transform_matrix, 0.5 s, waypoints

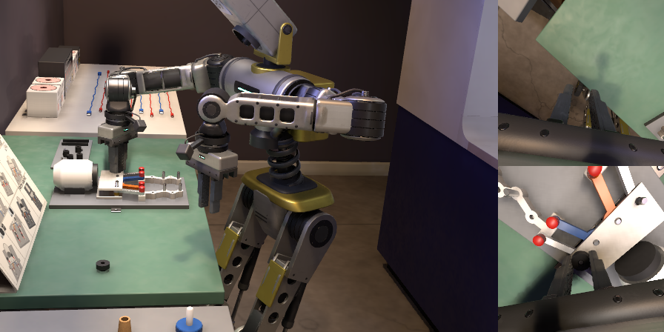R 404 -150 957, 0 0 -100, 86 51 0, 25. L 400 320 1032, 0 0 -100, 14 -99 0, 26. Base. Camera 1033 1367 1547, -54 -78 -33, -83 55 7
right matrix: -0.515 0.857 0.002 0.404 0.857 0.515 0.002 -0.150 0.000 0.002 -1.000 0.957; gripper: 0.025
left matrix: 0.990 0.138 -0.002 0.400 0.138 -0.990 -0.002 0.320 -0.003 0.001 -1.000 1.032; gripper: 0.026
base: 0.000 0.000 0.000

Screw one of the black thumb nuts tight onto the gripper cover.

right matrix: -0.500 0.866 0.002 0.405 0.866 0.500 0.002 -0.150 0.001 0.002 -1.000 0.957; gripper: 0.035
left matrix: 0.990 0.138 -0.002 0.400 0.138 -0.990 -0.002 0.320 -0.002 0.001 -1.000 1.032; gripper: 0.041
